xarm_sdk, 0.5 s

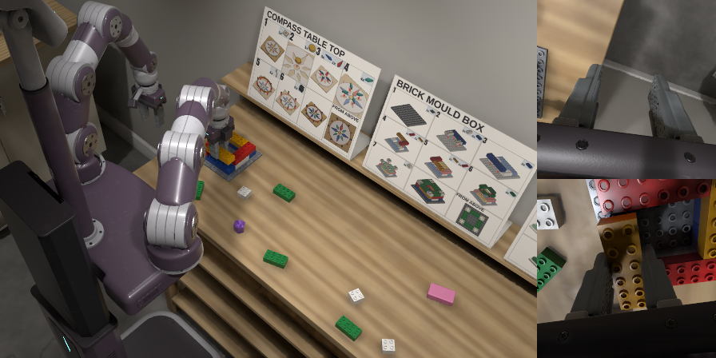R 482 115 72, -1 0 -100, 100 5 -1, 30. L 394 322 131, 0 0 -100, -19 98 0, 48. Base. Camera -408 -893 1448, 49 44 -75, 68 -73 2
right.set_servo_cartesian([482.0, 114.6, 71.8, -179.5, 0.1, 92.6])
right.set_gripper_position(276)
left.set_servo_cartesian([394.0, 321.7, 131.2, -179.9, -0.3, -168.9])
left.set_gripper_position(439)
base.move(0.0, 0.0, 0.0)

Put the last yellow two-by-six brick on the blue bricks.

right.set_servo_cartesian([482.1, 114.7, 58.5, -179.5, 0.1, 92.6])
right.set_gripper_position(0)
left.set_servo_cartesian([394.0, 322.1, 131.1, -179.9, -0.3, -168.9])
base.move(0.0, -0.1, 0.0)
